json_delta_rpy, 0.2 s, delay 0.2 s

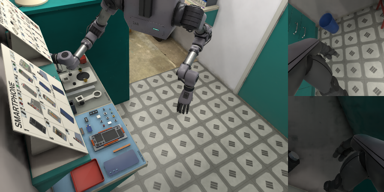R 395 -618 1007, 19 -72 -67, 47 -53 71, 59, tips 15 10 125, 24 83 125, 5 83 125, -11 40 66, -27 38 59. L 82 305 826, -33 10 -94, -94 8 34, 96, tips 15 12 123, 26 -105 124, 5 -106 125, -16 -106 122, -40 -102 103. Base. Camera 1025 418 1857, -63 -27 -73, -44 90 5

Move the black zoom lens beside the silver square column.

{"right": {"position": {"x": 6.9, "y": -0.8, "z": -6.2}, "rotation": {"roll": 6.1, "pitch": -5.5, "yaw": -1.2}}}
